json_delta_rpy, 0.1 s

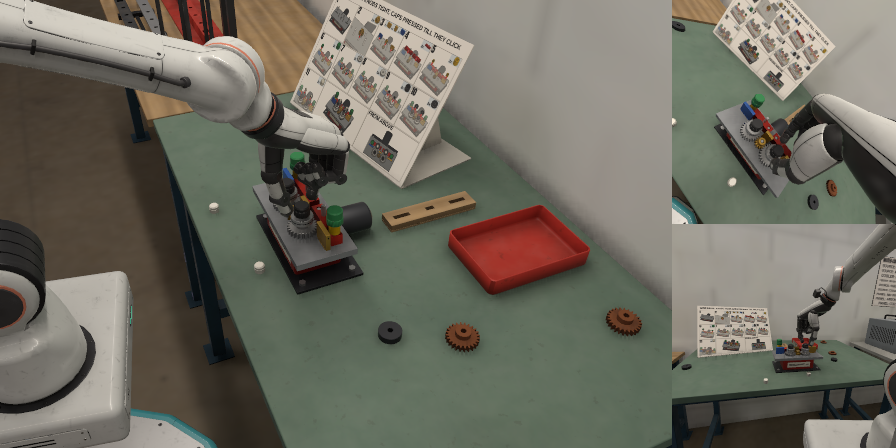R 483 133 140, 0 -2 -100, 84 55 -1, 18, tips 21 38 177, 22 94 178, 9 62 105, -14 57 94, -30 56 84. Base. Camera 358 -676 755, 17 75 -64, 98 -22 0

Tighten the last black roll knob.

{"arm": {"position": {"x": 0.7, "y": 0.5, "z": 0.1}, "rotation": {"roll": 0.3, "pitch": 0.0, "yaw": 5.7}}}
